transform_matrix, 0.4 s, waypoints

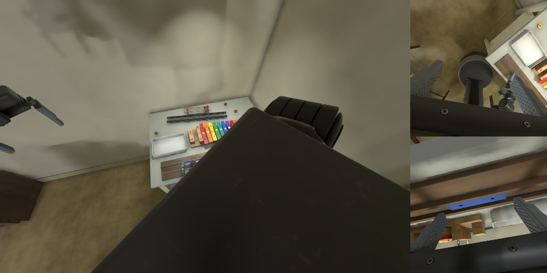R 360 -240 33, 58 -39 -71, 56 83 0, 107. L 589 102 503, 0 0 -100, 0 -100 0, 110. Base. Head -49 57. Camera 96 -52 818, 36 -41 -84, -75 -66 0
right matrix: -0.585 0.563 0.584 0.360 0.402 0.826 -0.395 -0.240 -0.705 0.003 -0.709 0.033; gripper: 0.107
left matrix: 1.000 0.000 0.000 0.589 0.000 -1.000 0.000 0.102 0.000 0.000 -1.000 0.503; gripper: 0.110
base: 0.000 0.000 0.000
head: -0.851 1.001

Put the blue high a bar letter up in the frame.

right matrix: -0.581 0.563 0.588 0.360 0.397 0.826 -0.400 -0.241 -0.711 0.001 -0.704 0.023
head: -0.849 1.001
